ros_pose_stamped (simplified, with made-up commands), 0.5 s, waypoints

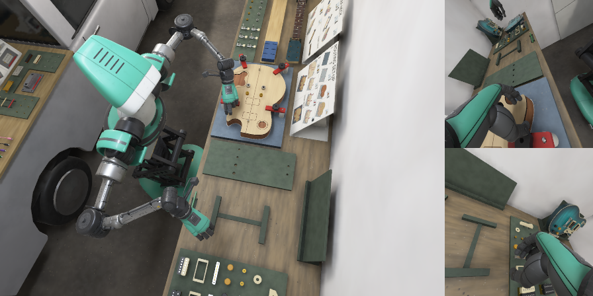R 453 -418 206, 0 1 -100, 91 -42 -1, 28, tips 15 25 124, 21 68 125, 4 69 125, -12 69 122, -27 71 109. L 398 200 95, 0 1 -100, -34 94 1, 48, tips 18 -22 124, 24 -84 125, 6 -84 125, -10 -40 66, -22 -39 59. Base. Camera 650 -574 1303, -17 40 -90, 97 23 -8
right_pose: {position: {x: 0.4528, y: -0.4178, z: 0.2060}, orientation: {x: -0.843, y: -0.538, z: 0.000, w: 0.004}}
right_gripper: {position: 0.0279}
right_thumb: {thumb_x: 0.0152, thumb_y: 0.0255, thumb_z: 0.1241}
right_index: {index_x: 0.0213, index_y: 0.0681, index_z: 0.1254}
right_middle: {middle_x: 0.0042, middle_y: 0.0687, middle_z: 0.1251}
right_ring: {ring_x: -0.0122, ring_y: 0.0692, ring_z: 0.1215}
right_little: {little_x: -0.0271, little_y: 0.0711, little_z: 0.1087}
left_pose: {position: {x: 0.3983, y: 0.1997, z: 0.0946}, orientation: {x: 0.170, y: -0.985, z: -0.003, w: 0.001}}
left_gripper: {position: 0.0476}
left_thumb: {thumb_x: 0.0179, thumb_y: -0.0216, thumb_z: 0.1235}
left_index: {index_x: 0.0243, index_y: -0.0840, index_z: 0.1254}
left_middle: {middle_x: 0.0057, middle_y: -0.0844, middle_z: 0.1248}
left_ring: {ring_x: -0.0098, ring_y: -0.0401, ring_z: 0.0663}
left_little: {little_x: -0.0217, little_y: -0.0389, little_z: 0.0595}
base: {forward: 0.0000, left: 0.0000, turn_left: 0.000}

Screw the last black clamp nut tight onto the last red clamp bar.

right_pose: {position: {x: 0.4532, y: -0.4161, z: 0.2066}, orientation: {x: -0.843, y: -0.538, z: 0.000, w: 0.003}}
right_gripper: {position: 0.0281}
right_thumb: {thumb_x: 0.0152, thumb_y: 0.0254, thumb_z: 0.1249}
right_index: {index_x: 0.0205, index_y: 0.0682, index_z: 0.1254}
right_middle: {middle_x: 0.0044, middle_y: 0.0688, middle_z: 0.1249}
right_ring: {ring_x: -0.0122, ring_y: 0.0698, ring_z: 0.1216}
right_little: {little_x: -0.0276, little_y: 0.0716, little_z: 0.1087}
left_pose: {position: {x: 0.4112, y: 0.2267, z: 0.0922}, orientation: {x: 0.172, y: -0.985, z: -0.003, w: 0.002}}
left_gripper: {position: 0.0614}
left_thumb: {thumb_x: 0.0145, thumb_y: -0.0084, thumb_z: 0.1244}
left_index: {index_x: 0.0242, index_y: -0.0842, index_z: 0.1254}
left_ring: {ring_x: -0.0099, ring_y: -0.0404, ring_z: 0.0658}
left_little: {little_x: -0.0213, little_y: -0.0389, little_z: 0.0595}
base: {forward: -0.0001, left: 0.0005, turn_left: 0.001}
